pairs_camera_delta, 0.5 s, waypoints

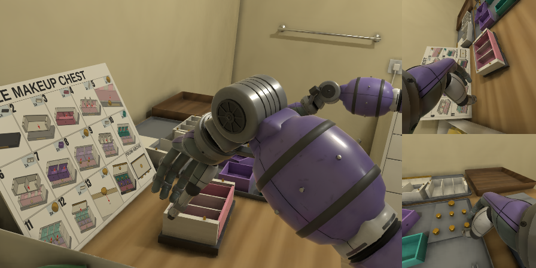R 224 7 1271, -47 88 -9, -68 -29 67, 16, tips 15 24 124, 15 69 125, 6 43 74, -10 40 66. L -43 104 615, -50 84 22, 15 33 -93, 36, tips 15 -21 124, 21 -73 125, 4 -72 125, -13 -72 121. Base. Camera 426, 9 -94 -32

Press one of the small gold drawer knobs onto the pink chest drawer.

R: position x=-2 y=+9 z=+3 grip=-2 thumb thumb_x=+0 thumb_y=+0 thumb_z=+0 index index_x=+0 index_y=-3 index_z=+0 middle middle_x=+0 middle_y=+0 middle_z=+0 ring ring_x=+0 ring_y=+0 ring_z=+1 | L: position x=+0 y=+0 z=+1 rotation rx=-0.2 ry=+0.4 rz=-0.2 grip=+1 thumb thumb_x=+0 thumb_y=+1 thumb_z=+0 index index_x=+0 index_y=+0 index_z=+0 middle middle_x=+0 middle_y=+0 middle_z=+0 ring ring_x=+0 ring_y=+0 ring_z=+0 | base forward=+0 left=+0 turn_left=+0.0
